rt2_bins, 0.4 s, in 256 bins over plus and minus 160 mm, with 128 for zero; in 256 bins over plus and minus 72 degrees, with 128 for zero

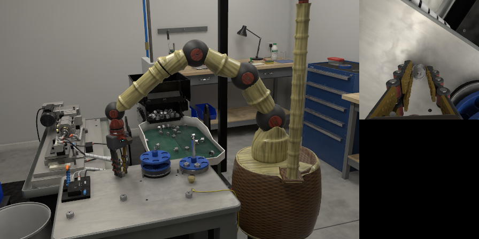R 696 99 27, -1 0 -100, -59 -81 0, 26. Base. Camera 275 1406 690, 11 -95 -31, -99 -10 -4

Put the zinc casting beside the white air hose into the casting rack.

0 122 126 178 128 128 127 255 128 128 128
